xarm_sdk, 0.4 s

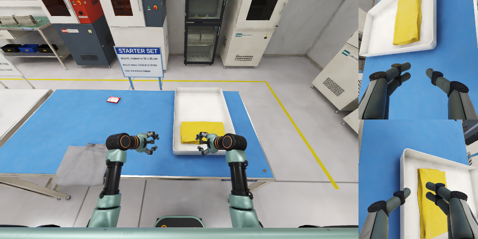R 501 -110 136, 45 44 -78, 87 0 49, 30, tips 0 -24 145, 12 23 146, -12 23 146. L 502 131 138, 44 -45 -78, -87 1 -50, 30, tips 0 24 146, 12 -23 147, -12 -23 147. Base. Head 0 50. Camera 130 -1 781, 64 0 -77, 0 -100 0
right.set_servo_cartesian([500.5, -110.2, 136.2, 147.6, -22.6, 103.4])
right.set_gripper_position(204)
right.move_thumb(0.0, -24.2, 145.5)
right.move_index(11.5, 23.1, 146.4)
right.move_middle(-11.5, 23.0, 146.5)
left.set_servo_cartesian([501.6, 130.9, 137.6, -147.4, -22.6, -104.2])
left.set_gripper_position(205)
left.move_thumb(0.0, 24.3, 145.6)
left.move_index(11.5, -23.2, 146.6)
left.move_middle(-11.5, -23.3, 146.6)
base.move(0.0, 0.0, 0.0)
head.move(0.1, 50.1)

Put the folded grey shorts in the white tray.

right.set_servo_cartesian([500.3, -109.9, 136.3, 147.6, -22.5, 103.4])
right.set_gripper_position(203)
right.move_thumb(0.0, -24.1, 145.4)
right.move_index(11.5, 23.1, 146.1)
right.move_middle(-11.5, 23.0, 146.2)
left.set_servo_cartesian([501.4, 131.2, 137.7, -147.4, -22.7, -104.2])
left.set_gripper_position(207)
left.move_thumb(0.0, 24.8, 145.4)
left.move_index(11.5, -23.4, 146.6)
left.move_middle(-11.5, -23.4, 146.5)
base.move(-50.9, 109.5, 0.1)
